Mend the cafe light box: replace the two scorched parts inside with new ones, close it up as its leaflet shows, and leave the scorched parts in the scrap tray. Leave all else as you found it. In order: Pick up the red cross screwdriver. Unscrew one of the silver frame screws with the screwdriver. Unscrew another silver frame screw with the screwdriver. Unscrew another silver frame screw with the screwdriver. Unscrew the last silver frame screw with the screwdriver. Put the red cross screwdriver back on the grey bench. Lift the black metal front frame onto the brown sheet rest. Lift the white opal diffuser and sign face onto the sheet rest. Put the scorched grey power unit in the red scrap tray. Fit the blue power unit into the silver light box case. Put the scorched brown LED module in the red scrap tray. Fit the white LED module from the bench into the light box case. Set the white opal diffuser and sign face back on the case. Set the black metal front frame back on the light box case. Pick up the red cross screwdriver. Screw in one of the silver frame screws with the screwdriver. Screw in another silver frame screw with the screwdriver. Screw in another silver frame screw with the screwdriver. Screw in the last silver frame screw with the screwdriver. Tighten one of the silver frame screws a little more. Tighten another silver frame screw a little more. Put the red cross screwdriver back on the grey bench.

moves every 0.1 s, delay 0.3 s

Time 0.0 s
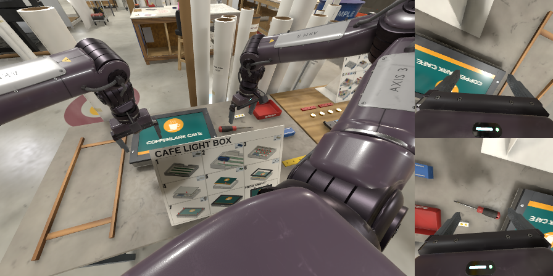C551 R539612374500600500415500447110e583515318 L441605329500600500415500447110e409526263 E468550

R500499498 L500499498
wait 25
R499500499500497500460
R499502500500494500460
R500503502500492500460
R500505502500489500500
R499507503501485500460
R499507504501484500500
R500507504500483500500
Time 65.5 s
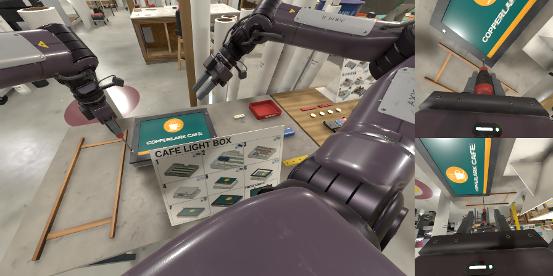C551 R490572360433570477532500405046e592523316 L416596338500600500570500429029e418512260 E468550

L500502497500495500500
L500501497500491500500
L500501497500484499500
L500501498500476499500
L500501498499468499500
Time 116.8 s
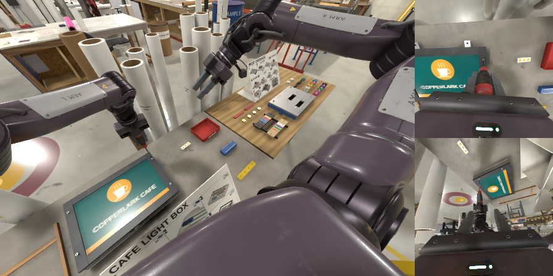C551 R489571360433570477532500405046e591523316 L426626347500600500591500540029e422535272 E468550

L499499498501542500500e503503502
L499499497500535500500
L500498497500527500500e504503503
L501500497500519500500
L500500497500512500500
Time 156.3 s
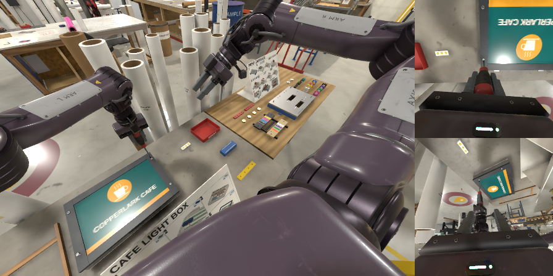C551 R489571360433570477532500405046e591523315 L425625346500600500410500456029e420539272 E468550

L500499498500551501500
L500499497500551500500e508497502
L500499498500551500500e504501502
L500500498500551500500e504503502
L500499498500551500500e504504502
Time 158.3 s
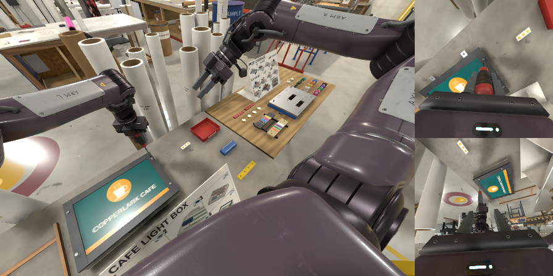C551 R489570360433570477532500405046e591523315 L426623346500600500597500476029e422532271 E468550

L500499497500520500500
L499500497500512500500
L499499497500506500500
hold
hold
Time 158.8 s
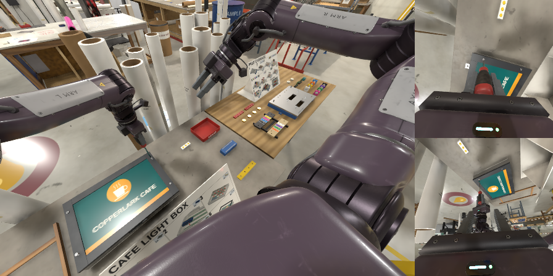C551 R489570360433570477532500405046e591523315 L426624346500600500577500436029e422532271 E468550

hold
L500500498
L500501499
L500502499
L500502498
L501503497
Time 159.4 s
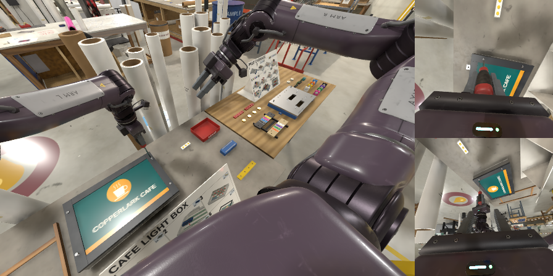C551 R489570360433570477532500405046e591523315 L426624346500600500575500433029e422532271 E468550

L501503497
L500502497
L499502498
L499501498500496500500
L500500498500491500500
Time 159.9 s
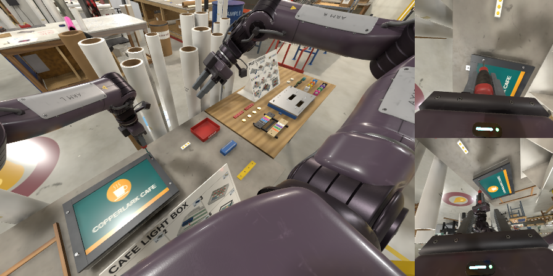C551 R489570360433570477532500405046e591523315 L426626346500600500575500433029e422533272 E468550

L501499497500484500500
L500499497500476500500
L500499498500468499500
L500499498500461499500
L500499498500456500500
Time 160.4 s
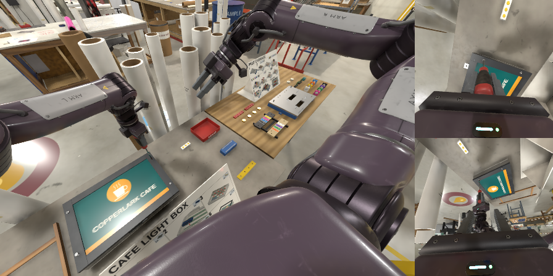C551 R489570360433570477532500405046e591523315 L426626346500600500591500459029e422535272 E468550

L500499498500451500500
L500499497501449500500e502509502
L499499497501449500500e502503501
L499499498501449499500e504501502
L499499498500449499500e506501503
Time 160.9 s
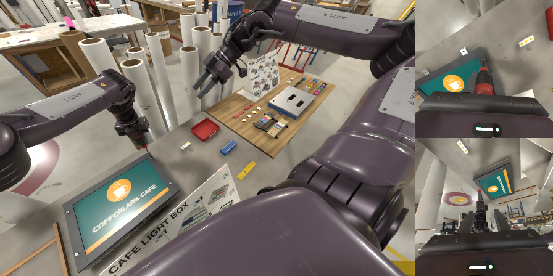C551 R490569360433570477532500405046e591522315 L426625347500600500589500546029e421539273 E468550

L500499498500449500500e506503503
L500499498500449500500e506504503
L500499498500448500500e505504503
L500498498501448500500e504502502
L499499497501449500500e503502502
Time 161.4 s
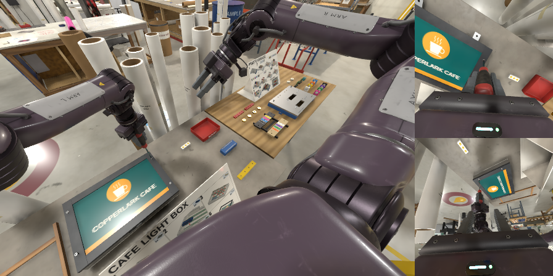C551 R490569360433570477532500405046e591522315 L426625347500600500522500598029e421539273 E468550

L499499497501449500500e502503502
L499499498501449500500e504503502
L500500498501449500500e504503502
L500499498501448500500e504501502
L500498498501448500500e504500502
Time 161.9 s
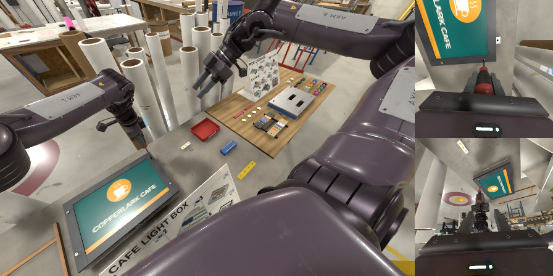C551 R489570360433570477532500405046e591522316 L425626347500600500431500572029e421540273 E468550

L500499497501449499500e503502502
L499498497501450499500e503503502
L499499497501453500500e503502502
L500499497501457500500
L500499497501465500500
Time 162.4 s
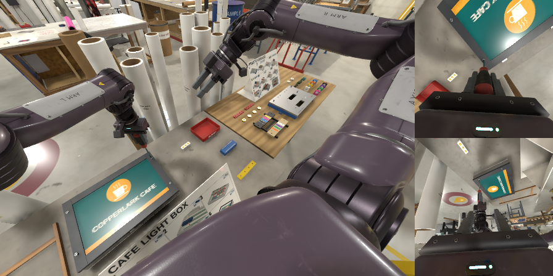C551 R489569360433570477532500405046e591522315 L426625346500600500401500483029e421539273 E468550

L500499497500473500500
L500499497500481499500e506504503
L500500497500487500500
L500499497500493500500
hold
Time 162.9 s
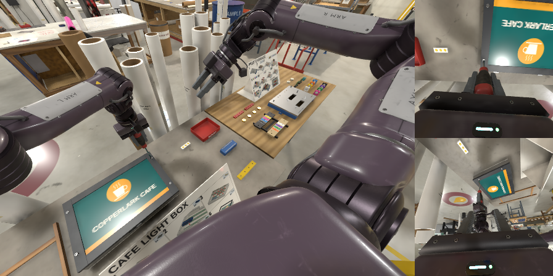C551 R489569360433570477532500405046e591522315 L426625346500600500429500430029e420541273 E468550

hold
L500496497
L499494497
L499491497
L500491497500501500500
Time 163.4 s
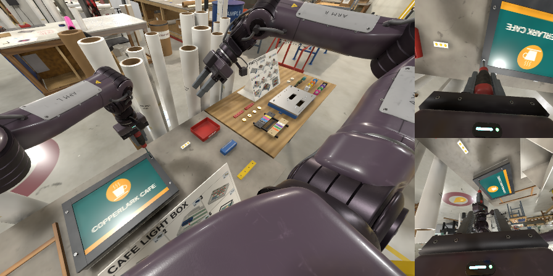C551 R489569360433570477532500405046e591522315 L426624346500600500433500426029e420541273 E468550

L501494496500504500500
L502497495500509500500
L503498494500517500500
L504498493501524500500e500490498
L505497490501532500500
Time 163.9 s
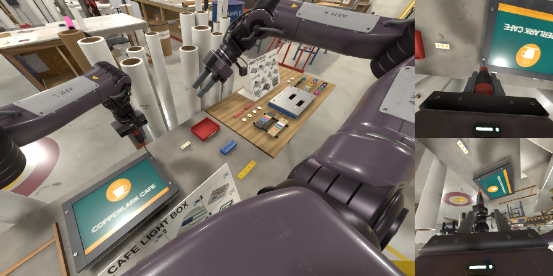C551 R489569360433570477532500405046e591522315 L426621346500600500428500431029e420538272 E468550

L507496488500538500500e500484497
L509497488500544500500
L510497488500549500500
L510497487500551500500
L509497487500551500500
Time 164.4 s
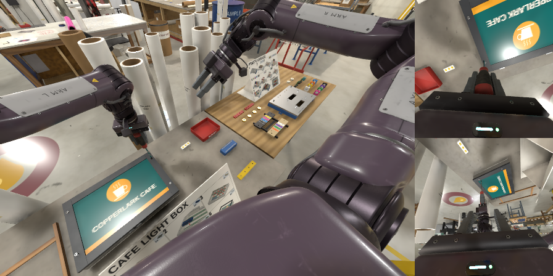C551 R489570360433570477532500405046e591522316 L430621341500600501400500498029e417531269 E468550

L509498487500551500500
L509498487500551500500
L509497487501551500500e508483495
L510498486501552500500
L510498486500551500500e503491497
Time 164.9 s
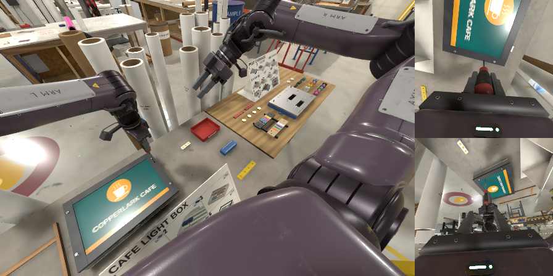C551 R489570360433570477532500405046e591522316 L435620336500600500435500576029e417523266 E468550

L510498487500551500500
L509499488500551500500e501496498
L508500487501551500500
L509500487501551500500e502496498
L509500487500552501500
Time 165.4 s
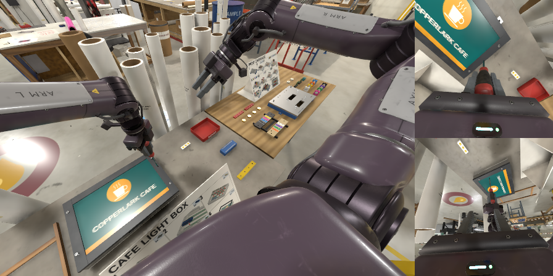C551 R489570360433570477532500405046e591522316 L440620330500600500527500596029e419516263 E468550

L510501487500552500500e507494500
L510500488500551500500e503497500
L510501488500551500500
L510501487500551500500e504496499
L510502487500551500500
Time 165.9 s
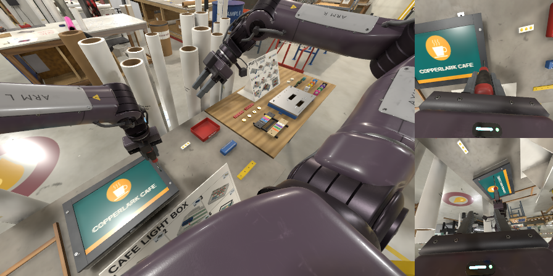C551 R489570360433570477532500405046e591522316 L446621324500600500595500530029e420512261 E468550

L509503488500551500500e506496500
L510502487500552500500e505496500
L510502487500551500500
L508502488500547500500e506496500
L507502490500542499500
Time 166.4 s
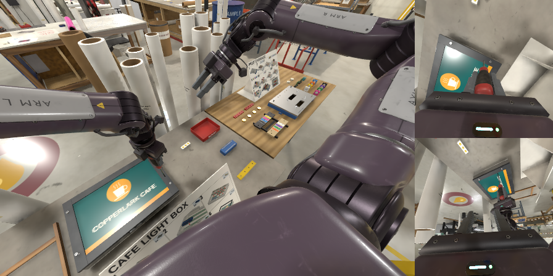C551 R489570360433570477532500405046e591522316 L451622318500600500578500438029e423508259 E468550

L506502492500535499500
L504501493500528500500
L503500494500519500500e501502501
L503500495500512500500e494507502
L501500497500506500500
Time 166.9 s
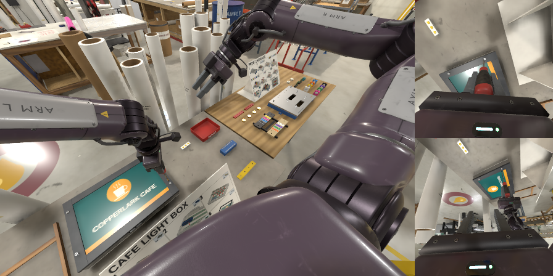C551 R489570360433570477532500405046e591522316 L455624313500600500515500401029e427505259 E468550

hold
hold
hold
hold
hold
